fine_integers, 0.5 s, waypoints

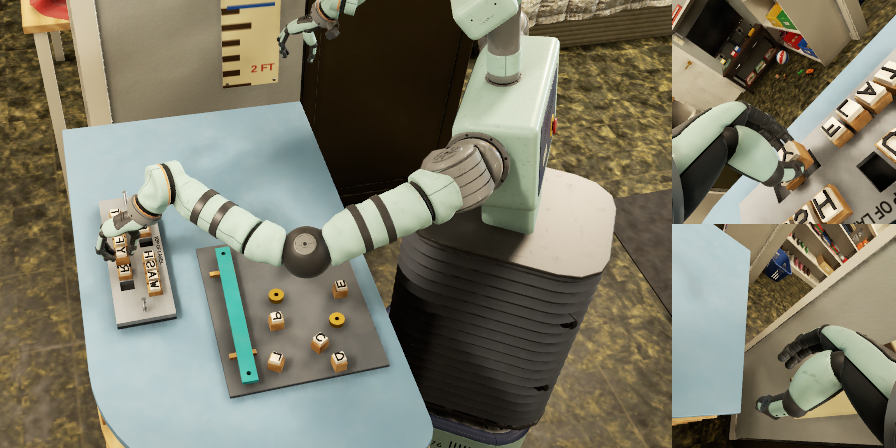R 543 -172 163, 0 1 -100, 100 0 0, 47, tips 12 10 104, 17 70 105, 4 69 105. L 684 436 59, 0 0 -100, -84 -55 0, 20, tips 12 -23 104, 17 -56 105, 3 -56 105. Base. Camera 41 1379 1308, 16 -67 -72, -95 -31 8
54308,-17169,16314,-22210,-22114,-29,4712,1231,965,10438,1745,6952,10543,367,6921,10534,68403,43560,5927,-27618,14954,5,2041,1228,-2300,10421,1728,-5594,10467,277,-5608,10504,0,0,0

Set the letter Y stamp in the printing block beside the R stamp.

54184,-17139,16327,-22208,-22118,-24,4695,1247,984,10436,1739,6878,10498,372,6886,10491,68271,43560,4681,-27570,15077,64,594,1383,-4163,9816,1703,-4450,10103,324,-4854,10230,0,3,-5
